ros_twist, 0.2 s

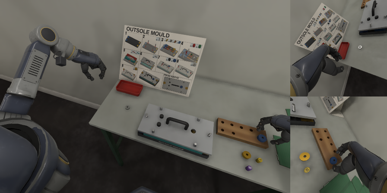R 511 -353 60, 0 0 -100, 79 61 0, 44, tips 15 18 124, 24 77 125, 6 77 125, -10 40 66, -21 39 60. L 486 401 163, 0 0 -100, -71 71 0, 24, tips 15 -27 125, 23 -66 125, 7 -66 125, -10 -40 66, -21 -39 59. Base. Camera 105 26 607, 60 22 -77, 34 -94 0

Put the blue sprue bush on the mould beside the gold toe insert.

right_twist: {linear: {x: 0.001, y: -0.002, z: -0.053}, angular: {x: 0.00, y: 0.00, z: 0.00}}
right_gripper: {position: 0.044}
right_thumb: {thumb_x: 0.000, thumb_y: 0.000, thumb_z: 0.000}
right_index: {index_x: 0.000, index_y: 0.000, index_z: 0.000}
right_middle: {middle_x: 0.000, middle_y: 0.000, middle_z: 0.000}
right_ring: {ring_x: 0.000, ring_y: 0.000, ring_z: 0.000}
right_little: {little_x: 0.000, little_y: 0.000, little_z: 0.000}
left_twist: {linear: {x: 0.000, y: 0.000, z: 0.000}, angular: {x: 0.00, y: 0.00, z: 0.00}}
left_gripper: {position: 0.024}
left_thumb: {thumb_x: 0.000, thumb_y: 0.000, thumb_z: 0.000}
left_index: {index_x: 0.000, index_y: 0.000, index_z: 0.000}
left_middle: {middle_x: 0.000, middle_y: 0.000, middle_z: 0.000}
left_ring: {ring_x: 0.000, ring_y: 0.000, ring_z: 0.000}
left_little: {little_x: 0.000, little_y: 0.000, little_z: 0.000}
cmd_vel: {linear: {x: 0.000, y: 0.000}, angular: {z: 0.00}}
